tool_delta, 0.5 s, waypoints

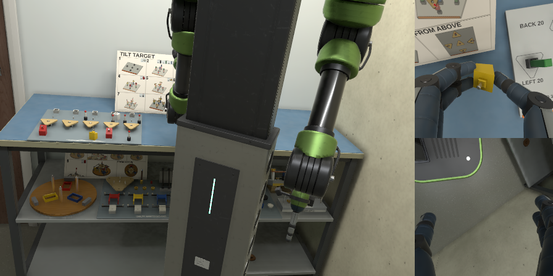R 395 751 1001, 7 98 19, 35 -21 91, 126, tips 0 -75 146, 12 74 147, -12 74 147. L 11 531 1618, 3 92 38, 99 2 -12, 19, tips 0 18 145, 12 -19 146, -12 -18 146. Base. Camera 1509, 5 42 91, 99 -12 0

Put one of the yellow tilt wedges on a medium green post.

R500500500500500500500i500500500m500500500 L509598504500464474485t500489496i500509497m500510496 B500500500
